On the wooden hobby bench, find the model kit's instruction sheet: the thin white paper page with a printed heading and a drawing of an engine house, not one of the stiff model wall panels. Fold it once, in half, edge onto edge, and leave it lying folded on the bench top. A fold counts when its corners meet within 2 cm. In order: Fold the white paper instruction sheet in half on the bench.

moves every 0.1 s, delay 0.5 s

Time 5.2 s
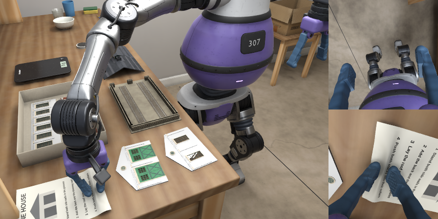C537 R457633354500600499408500461012e468557430 L603588431500600500408500460100e667545476

hold
hold
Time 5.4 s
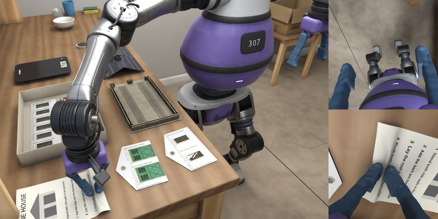C537 R457633354500600500408500461005e468558430 L603588431500600500408500460100e667545476

R501497500
R501488500
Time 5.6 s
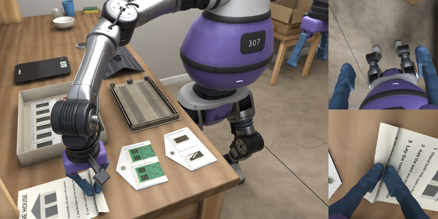C537 R456633354500600499408500462001e468558430 L603588431500600500408500460100e667545476

R502476501501502499500
R502466501501504498500
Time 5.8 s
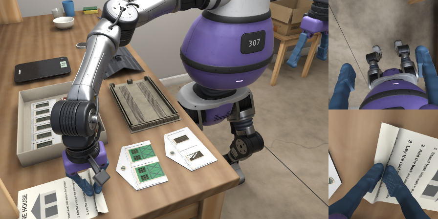C537 R456633354500600499408500462001e468558430 L603588431500600500408500460100e667545476

R502462500501509497500
R502461500501515496500
R500461500501521494500
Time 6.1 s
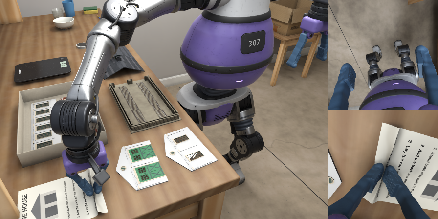C537 R456633354500600500408500461001e468557430 L603588431500600500408500460100e667545476

R499463500501527492500
R499467499501532489500
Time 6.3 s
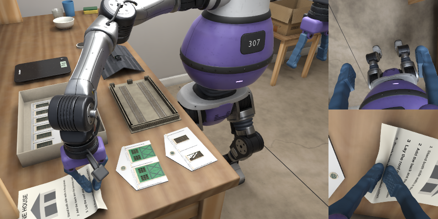C537 R456628354500600500407500463001e467555431 L603588431500600500408500460100e667545476

R498471497499535487500
R496475496496537487500
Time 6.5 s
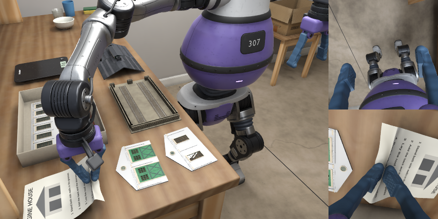C537 R457622354502600500406502466001e466552432 L603588431500600500408500460100e667545476

R494477495494538486500
R493482495492537486500
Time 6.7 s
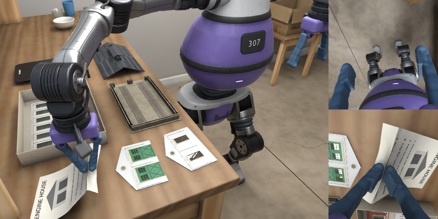C537 R457611354507600500402507484001e466549432 L603588431500600500408500460100e667545476

R493487494490536487500
R493491494489533489500
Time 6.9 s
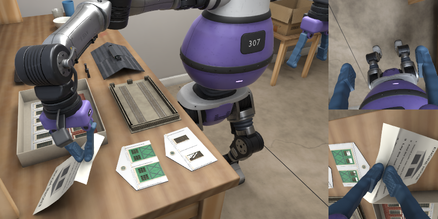C537 R457603353515599498401515508001e465547433 L603588431500600500408500460100e667545476

R494493495489529491500
R496495497491522494500
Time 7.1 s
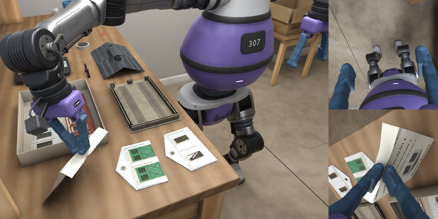C537 R456597352523597490410525535001e461546436 L603588431500600500408500460100e667545476

R497498498494516497500
R498500498497509498500
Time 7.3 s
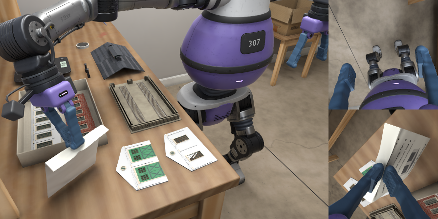C537 R454593351529593477426537557001e454546442 L603588431500600500408500460100e667545476

R499500499
hold
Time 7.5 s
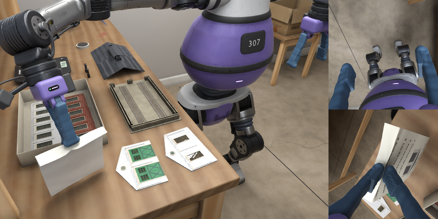C537 R453592350529589466442545567001e448548450 L603588431500600500408500460100e667545476

hold
hold
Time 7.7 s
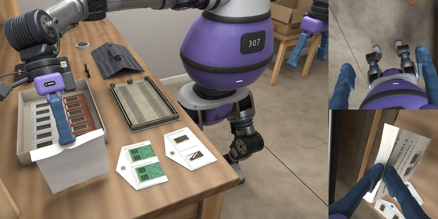C537 R452590349525584451462555574001e443551456 L603588431500600500408500460100e667545476

hold
hold
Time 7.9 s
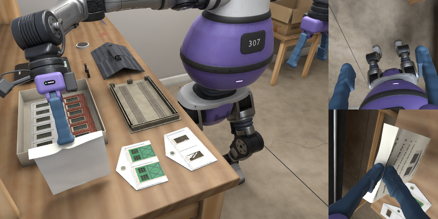C537 R451590349522582448468557575001e442552458 L603588431500600500408500460100e667545476

hold
hold
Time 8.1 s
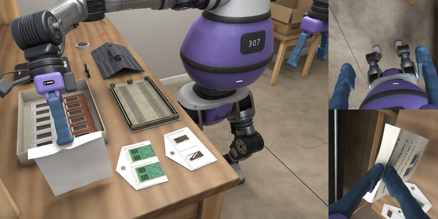C537 R451590349522582447469558576001e442552458 L603588431500600500408500460100e667545476

hold
hold
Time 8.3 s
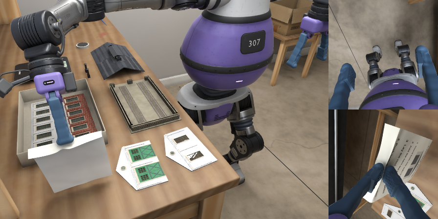C537 R451590349522582447469558576001e442552458 L603588431500600500408500460100e667545476

hold
hold
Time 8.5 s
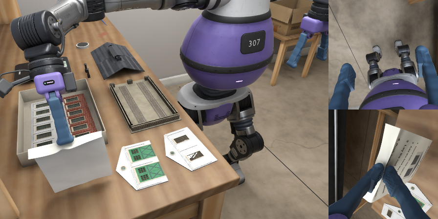C537 R451590349522582447469558576001e442552458 L603588431500600500408500460100e667545476

R502500496495501501500
R503502492492502502500
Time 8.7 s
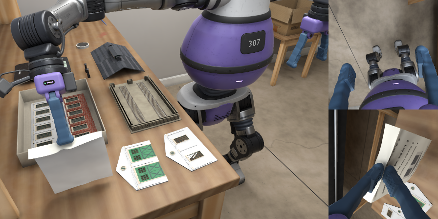C537 R451590349522582447468557576001e442552458 L603588431500600500408500460100e667545476

R502508494495501502500
R500515498501500502500
R499517500505500502500
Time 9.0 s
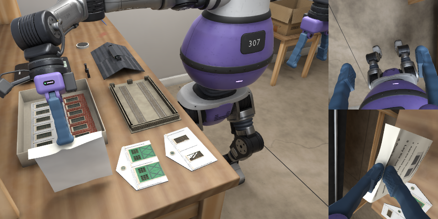C537 R451590349522582447468557576001e442552458 L603588431500600500408500460100e667545476

R500517500509501503500
R501521499515501506500e517487475
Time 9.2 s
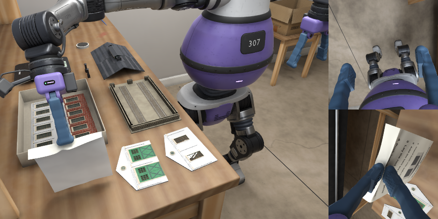C537 R452590348522580444468560574001e442552458 L603588431500600500408500460100e667545476

R501525497519500508500e526485465
R502526495517500507500e529490465
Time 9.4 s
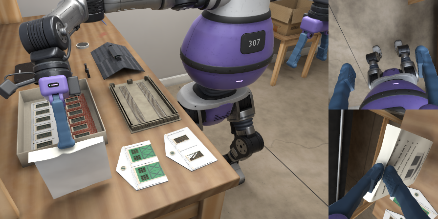C537 R452591346520578441468562572001e441553459 L603588431500600500408500460100e667545476

R502530496514501506500
R500530500510501505500
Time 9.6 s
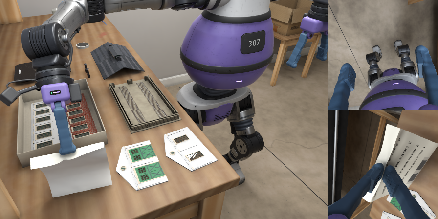C537 R452595346519581444467559574001e442552457 L603588431500600500408500460100e667545476

R498530505508500504500
R496528511508500503500
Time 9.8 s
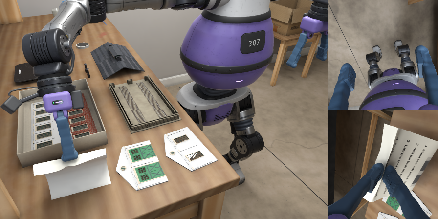C537 R452598346516585450466553578001e446550452 L603588431500600500408500460100e667545476

R494525516509500504500
R491520520510501504500
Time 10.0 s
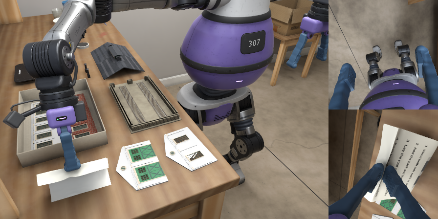C537 R452606345510593465463536586001e452548444 L603588431500600500408500460100e667545476

R491515521511501504500
R493511518510500504500
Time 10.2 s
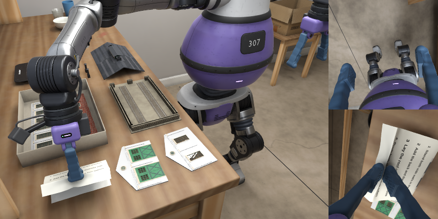C537 R453613345506596473462527588001e457548439 L603588431500600500408500460100e667545476

R495508513508500503500
R497504507504500502500
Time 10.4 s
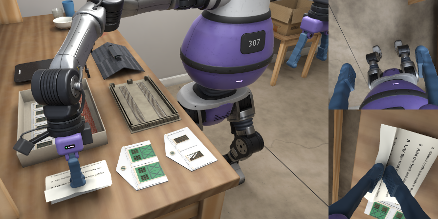C537 R452619347503598479461521590001e459550437 L603588431500600500408500460100e667545476

hold
hold
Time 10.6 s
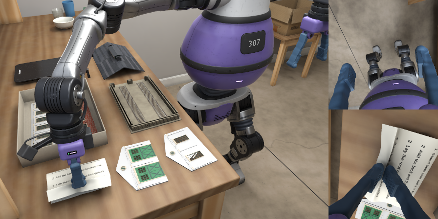C537 R450624352500599486461513591001e460551437 L603588431500600500408500460100e667545476

hold
hold
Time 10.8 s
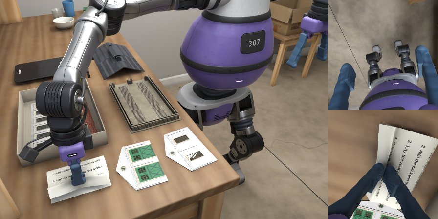C537 R448626356497600494461504592001e460552436 L603588431500600500408500460100e667545476

hold
hold
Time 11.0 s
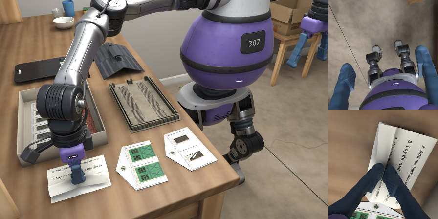C537 R447627357495600498461500592001e461552436 L603588431500600500408500460100e667545476

hold
hold
hold
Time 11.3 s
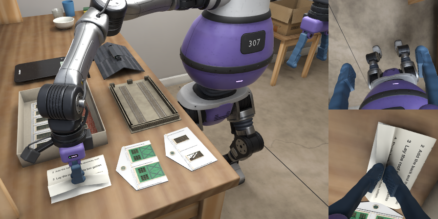C537 R447627358495600497461500592001e461552436 L603588431500600500408500460100e667545476

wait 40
R502507497501500500500
R502514495
R502514496502500501500
R500511499503500501500
R501508500503500501500
R500506501502500501511
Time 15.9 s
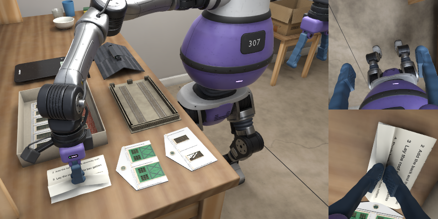C537 R447627357495600497461501592001e461552436 L603588431500600500408500460100e667545476

R499505503500500501500
R498504505499500500516
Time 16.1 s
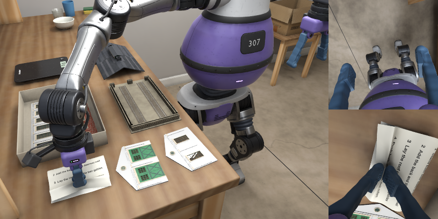C537 R448630356495600498461500592001e464554433 L603588431500600500408500460100e667545476

R498504505498500499500
R499506503
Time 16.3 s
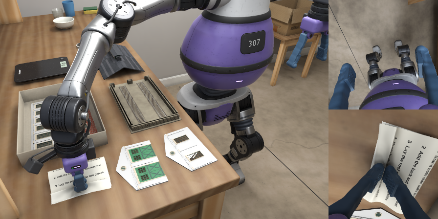C537 R448633356495600501461497592001e466557431 L603588431500600500408500460100e667545476

R499505503
hold
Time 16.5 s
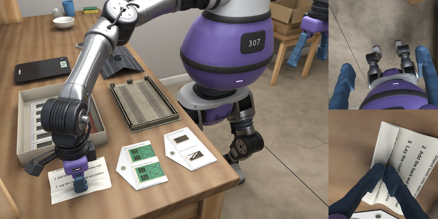C537 R448633356494600502461496592001e468558430 L603588431500600500408500460100e667545476

hold
hold
